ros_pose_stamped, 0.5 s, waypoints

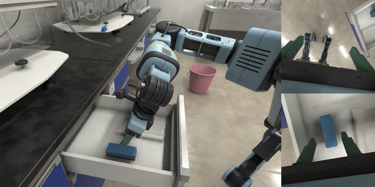R 553 -390 698, 29 -29 -91, -71 -70 0, 60. L 428 -59 1025, 0 0 -100, 0 -100 0, 110. Camera 727 -69 1111, -48 -68 -55, -82 57 2
right_pose: {position: {x: 0.5526, y: -0.3895, z: 0.6979}, orientation: {x: 0.902, y: -0.377, z: 0.194, w: 0.080}}
right_gripper: {position: 0.0596}
left_pose: {position: {x: 0.4281, y: -0.0593, z: 1.0247}, orientation: {x: -1.000, y: 0.000, z: 0.001, w: 0.001}}
left_gripper: {position: 0.1100}

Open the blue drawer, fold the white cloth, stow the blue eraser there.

right_pose: {position: {x: 0.5442, y: -0.3820, z: 0.7906}, orientation: {x: 0.902, y: -0.378, z: 0.194, w: 0.081}}
left_pose: {position: {x: 0.4277, y: -0.0593, z: 1.0257}, orientation: {x: -1.000, y: 0.000, z: 0.000, w: 0.000}}
